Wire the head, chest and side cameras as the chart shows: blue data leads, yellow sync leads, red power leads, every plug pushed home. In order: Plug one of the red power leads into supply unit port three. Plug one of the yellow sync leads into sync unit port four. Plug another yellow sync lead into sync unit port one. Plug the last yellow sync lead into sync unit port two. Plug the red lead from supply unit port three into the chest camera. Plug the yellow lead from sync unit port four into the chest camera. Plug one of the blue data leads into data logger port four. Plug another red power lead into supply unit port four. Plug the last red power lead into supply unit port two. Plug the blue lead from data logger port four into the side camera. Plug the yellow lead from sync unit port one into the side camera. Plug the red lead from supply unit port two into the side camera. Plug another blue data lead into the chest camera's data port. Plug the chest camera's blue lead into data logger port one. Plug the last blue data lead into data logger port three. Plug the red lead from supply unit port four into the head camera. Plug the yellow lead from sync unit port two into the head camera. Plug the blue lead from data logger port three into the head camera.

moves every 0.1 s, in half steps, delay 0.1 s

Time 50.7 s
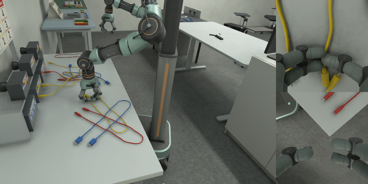C532 R444604628492600501408492538024t500479630i512520630m488520631e527564626 L445645455499600510415504447000t500509631i512496631m488495632e515547443

L522496465t500480484i500515489m500517488
L523498466
L522500471
L516500482
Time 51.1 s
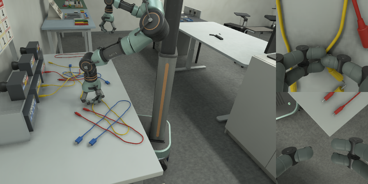C532 R444604628492600501408492538024t500479630i512520630m488520631e527564626 L449644448499600510415504447000t500507630i512497631m488497631e516542437

hold
hold
hold
hold
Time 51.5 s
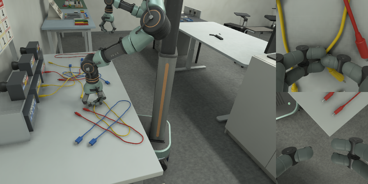C532 R444604628492600501408492538024t500479630i512520630m488520631e527564626 L450645447499600510415504447000t500507630i512497630m488497631e516541437

Lt500486488i500510492m500510491
Lt500499495i500497498m500497497
Lt500512500i500486500m500486499
Lt500515501i500484501m500483500
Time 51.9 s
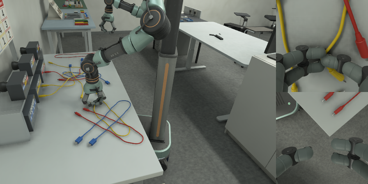C532 R444604628492600501408492538024t500479630i512520630m488520631e527564626 L450645447499600510415504447000t500507629i512495629m488495630e516541437

Lt500515502i500484501m500484501
Lt500507500i500492501m500492501
Lt500501499i500498500m500498500
hold
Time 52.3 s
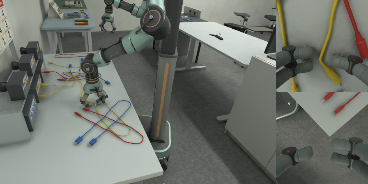C532 R444604628492600501408492538024t500479630i512520630m488520631e527564626 L450645447499600510415504447024t500521629i512480631m488480630e516541437

Lt500499500
hold
L500486503501500501500
L498472507504500501500
L494472511508500500500
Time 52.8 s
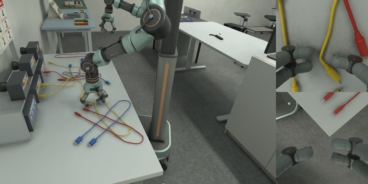C532 R444604628492600501408492538024t500479630i512520630m488520631e527564626 L450642448498599511415504448024t500521629i512480630m488480630e516539435

L491480517513500502500
L488486520516498502500
L488490520516498502500
L488492517516500502500
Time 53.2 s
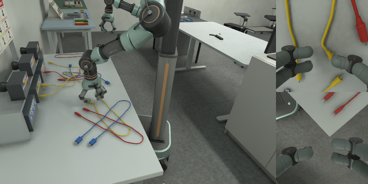C532 R444604628492600501408492538024t500479630i512520630m488520631e527564626 L447639451497598521415509447024t500521629i512480630m488480630e514537433

L491494514513500502500
L496496510508498500500
hold
hold
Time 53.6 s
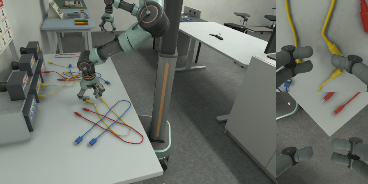C532 R444604628492600501408492538024t500479630i512520630m488520631e527564626 L446638454497596527416512447024t500521629i512480630m488480630e513538433

L501498501
Lt500498500i500502500m500502500
L499500499500486500500t500497499i500502499m500502499
L496502499500470500500t500499500i500501500m500501500
L494502497500458500500t500497498i500503499m500503499
L497502497501456501500t500492496i500507497m500507497
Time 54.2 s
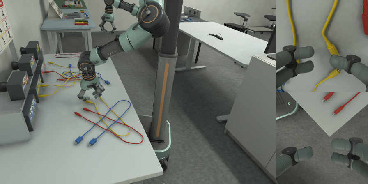C532 R444604628492600501408492538024t500479630i512520630m488520631e527564626 L445639453493596527424512436021t500519629i512482630m488481630e514537433

L497504497500456503500t500501500i500501500m500500501
L496504499499456501500t500496499i500504499m500503499
L496506499500456500500t500502502i500499501m500499501
L494506497500460500500t500497499i500503499m500503499
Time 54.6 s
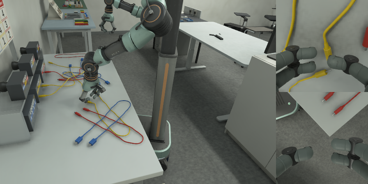C532 R444604628492600501408492538024t500479630i512520630m488520631e527564626 L443640452484596523448512415013t500516627i512486629m488485629e517537433

L497518497500470500500t500502502i500498502m500499502
L500532500500482500500
L500528500
Lm500499500
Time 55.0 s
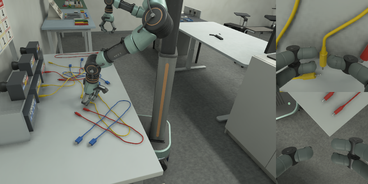C532 R444604628492600501408492538024t500479630i512520630m488520631e527564626 L442645452480596520466512407015t500516629i512485630m488484631e518541437

L503502500
hold
Lt500498501i500502501m500503500
Lt500496501i500504501m500505500
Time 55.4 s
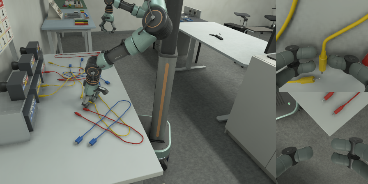C532 R444604628492600501408492538024t500479630i512520630m488520631e527564626 L442645452480596520466512407015t500516629i512485630m488484630e518541437

hold
Lt500496500i500505500m500505500
Lt500497500i500505500m500505500
Lt500502500m500499500
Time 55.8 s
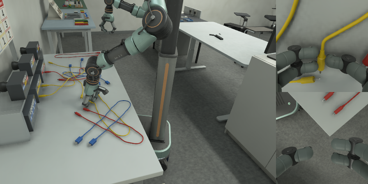C532 R444604628492600501408492538024t500479630i512520630m488520631e527564626 L443645452480596520466512407006t500512629i512489630m488489631e518541437

Lt500500499i500501500m500502499
Lt500492495i500506497m500508495
Lt500485491i500511494m500513493
Lt500483489i500513493m500515491
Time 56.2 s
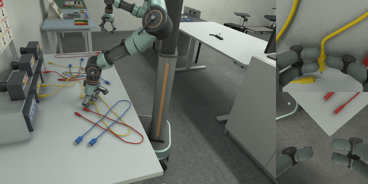C532 R444604628492600501408492538024t500479630i512520630m488520631e527564626 L443645452480596520466512407005t500512629i512490629m488489630e518542437

L501500499t500483488i500513493m500516491
L500496500t500483488
L500480500i500513493
L501460501
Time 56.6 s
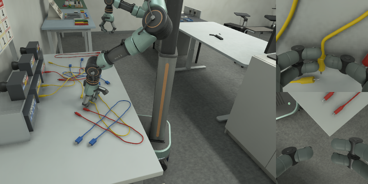C532 R444604628492600501408492538024t500479630i512520630m488520631e527564626 L442645452480596520466512407004t500511629i512492629m488489631e518540436

L501442501t500486491i500510495m500514493
L501432501t500487491i500509495m500513493
L494432506499496501500
L481436510496492501500t500486491
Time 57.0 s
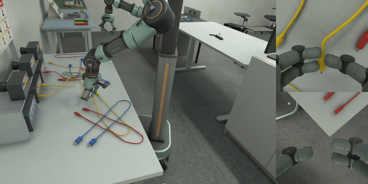C532 R444604628492600501408492538024t500479630i512520630m488520631e527564626 L442633452480596519466511407004t500512630i512492630m488490631e516527426

L463446519491484503500
L444456526487476504500
L430468529484470507500
L425480526483468505500
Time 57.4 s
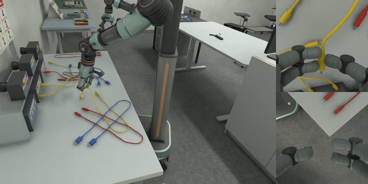C532 R444604628492600501408492538024t500479630i512520630m488520631e527564626 L433623455476597509478504402004t500512630i512492630m488489631e513531427

L426496527482470504500t500485490i500510494m500514492
L425508529482470501500
L423518530482470501500t500484488i500512493m500515491
L422524531482470501500t500482487i500513492m500517490
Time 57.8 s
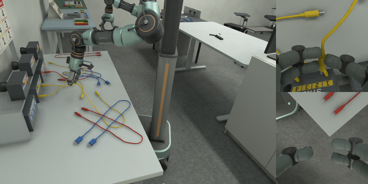C532 R444604628492600501408492538024t500479630i512520630m488520631e527564626 L417623460474596492501492400004t500512630i512492630m488489631e507554450

L420534533483470500500t500481486i500514492
L423542533483472497500i500514491
L432544524486478497500m500518489
L442542512489486500500
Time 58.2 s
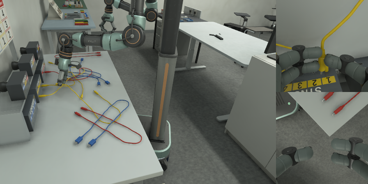C532 R444604628492600501408492538024t500479630i512520630m488520631e527564626 L398632467479594474523479405003t500511630i512492630m488490631e489564475

L452538499493492501500
L459532495
L465526492500498500500
L475522494
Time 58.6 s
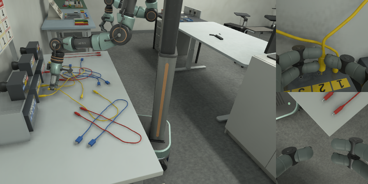C532 R444604628492600501408492538024t500479630i512520630m488520631e527564626 L390638466480593470526476407003t500511630i512492630m488490631e477563480

L485514496
L496504499m500517490
Lt500485489i500511493m500515492
Lt500486490i500510494m500514493
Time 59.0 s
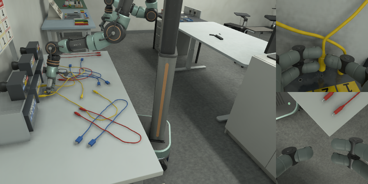C532 R444604628492600501408492538024t500479630i512520630m488520631e527564626 L386641466481593470527476407004t500511630i512492630m488490631e474562481

L503498500
hold
hold
L500496500501498496500
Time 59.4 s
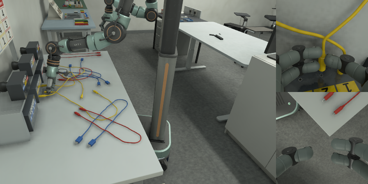C532 R444604628492600501408492538024t500479630i512520630m488520631e527564626 L386641466481593470527476407004t500512630i512492630m488490632e474562481

L499494501503496489500
L496494499503496489500
L494496497502498493500
L494498494
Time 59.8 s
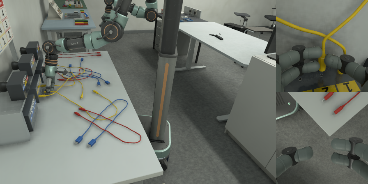C532 R444604628492600501408492538024t500479630i512520630m488520631e527564626 L386641465487595472527476407004t500512630i512492630m488490632e470561481

L492496494
L492498494
L490498496t500484489i500511493m500515492
L489498494t500483487i500512492m500516490
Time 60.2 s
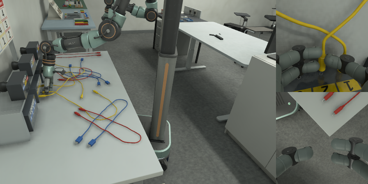C532 R444604628492600501408492538024t500479630i512520630m488520631e527564626 L384641465488595472527476407004t500511630i512492631m488490632e467560481

L487496493t500481486i500514491m500518489
L487496493t500480485
L485494493
L480492491
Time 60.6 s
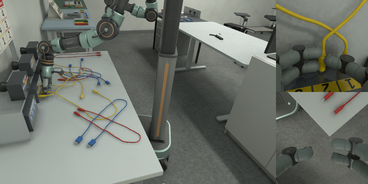C532 R444604628492600501408492538024t500479630i512520630m488520631e527564626 L383641464488595472527476407003t500511630i512492631m488489632e465559481

L478492491
L480492491
hold
hold
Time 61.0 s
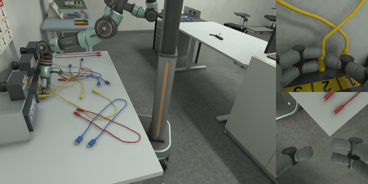C532 R444604628492600501408492538024t500479630i512520630m488520631e527564626 L382641464489595472527476407003t500511631i512492631m488489632e463558481

L493492496t500482486m500517489
L500490497t500490492i500505495m500509494
Lt500503498i500494499m500497497
L501492499t500510500i500488500m500491498
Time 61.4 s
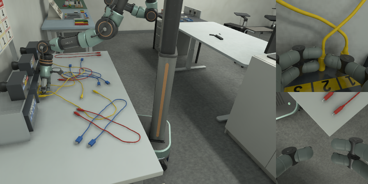C532 R444604628492600501408492538024t500479630i512520630m488520631e526564626 L382640464488595472527476407004t500511630i512491630m488489632e465559481

L501492499t500511500i500488501m500490499
Li500490501
Lt500503500i500496501m500497501
hold
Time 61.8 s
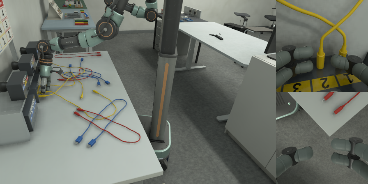C532 R444604628492600501408492538024t500479630i512520630m488520631e527564626 L382640464488595472527476407025t500522630i512479631m488480631e465559480

L501500499i500501500
hold
hold
hold
L510488502
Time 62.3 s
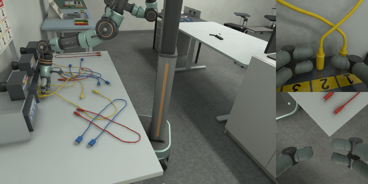C532 R444604628492600501408492538024t500479630i512520630m488520631e527564626 L382640464488595472527476407024t500521630i512480631m488480631e465559480

L518476505
L527466510501502501500
L531460520504504501500
L528460546511512503500
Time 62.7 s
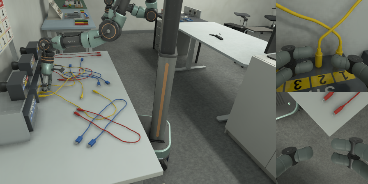C532 R444604628492600501408492538024t500479630i512520630m488520631e527564626 L385635465487595472526476406024t500521630i512480631m488480631e473562479

L520462575517522506500
L514474601525530509500
L509488616530534508500
L508508620531536506500
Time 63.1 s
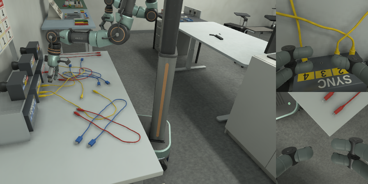C532 R444604628492600501408492538024t500479630i512520630m488520631e527564626 L389629482479597489511491401024t500521630i512480631m488480631e481565482

L510520613530532505500
L508524589524526502500
L505516559517518500500
L501508533510510502500
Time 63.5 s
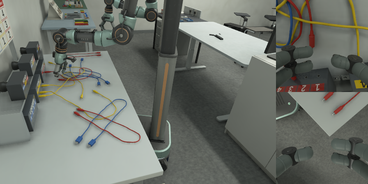C532 R444604628492600501408492538024t500479630i512520630m488520631e527564626 L390632504477597511490509401024t500521630i512480631m488480631e483565489

L503502511
hold
hold
L493518501500496500500t500496500i500504500m500504500
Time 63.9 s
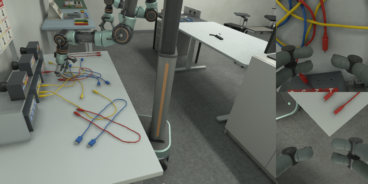C532 R444604628492600501408492538024t500479630i512520630m488520631e527564626 L390633507477596515487512402024t500521630i512480631m488480631e483566489

L484536504500492500500t500496498i500503499m500503499
L486542505500492500500t500497500i500503500m500503500
L490538504t500497498i500504498m500504498
L499534501500498500500t500492496i500507497m500507497
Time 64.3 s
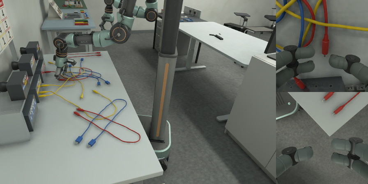C532 R444604628492600501408492538024t500479630i512520630m488520631e527564626 L387641508476596514492512401017t500517629i512483630m488484630e478565491

L504526499t500500499i500501499m500502499
L516516496t500502501i500498501m500498501
L521506496t500504503
L517500497i500498502
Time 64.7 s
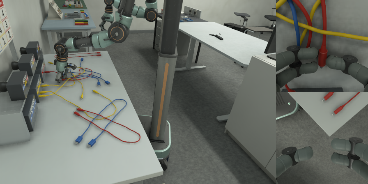C532 R444604628492600501408492538024t500479630i512520630m488520631e527564626 L389645508476596514492512401015t500516628i512485630m488485630e479565491

Li500499502
Lt500501501i500499501
hold
Lt500496500i500504500m500504500
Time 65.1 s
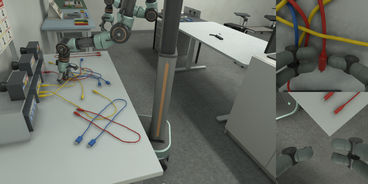C532 R444604628492600501408492538024t500479630i512520630m488520631e527564626 L390645508476596514492512401016t500517629i512484631m488484630e480565491

Lt500495500i500505500
Lm500505500
Lt500496500i500505500m500505500
Li500505500m500504500
